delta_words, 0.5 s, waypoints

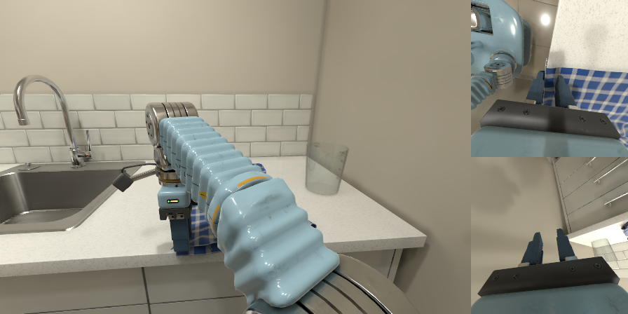R 321 214 74, 32 76 56, -87 0 50, 30. L -103 268 335, 0 100 0, -9 0 100, 26. Camera 1204, 0 29 96, 100 0 0

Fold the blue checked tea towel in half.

R right 0 L left 1 up 45 away 3
